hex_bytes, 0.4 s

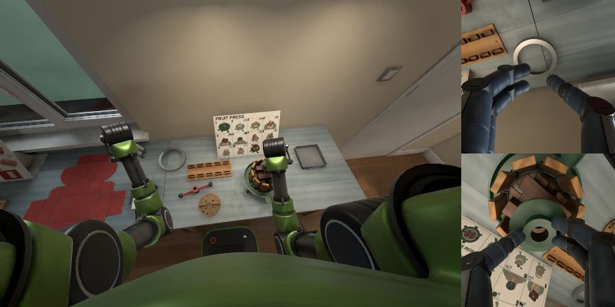R 200 703 356, -2 100 -4, -62 -4 -79, 29, tips 0 -23 144, 12 23 146, -12 23 146. L -444 637 383, 4 98 17, -97 0 25, 19, tips 0 19 145, 12 -17 147, -12 -18 147. Base. Head -6 59. Camera 950, 0 86 51, 100 0 0

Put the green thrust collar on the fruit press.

8067F688C800800800E248007F380B800800800800800800800800800800800800D9F800800800800800800800800800800800800800800
